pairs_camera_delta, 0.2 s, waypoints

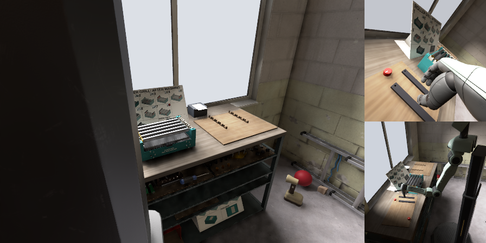R -406 106 970, 4 86 51, 73 -37 58, 38, tips 19 28 149, 30 84 150, 9 85 150, -14 49 79. Base. Camera 633, -1 -90 -44

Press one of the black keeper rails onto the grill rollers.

position x=+22 y=+3 z=+27 rotation rx=-2.1 ry=+5.5 rz=+4.1 grip=-1 thumb thumb_x=+0 thumb_y=+0 thumb_z=+0 index index_x=+0 index_y=+0 index_z=+0 middle middle_x=+0 middle_y=+0 middle_z=+0 ring ring_x=+0 ring_y=+0 ring_z=+0 | base forward=+0 left=+0 turn_left=+0.0
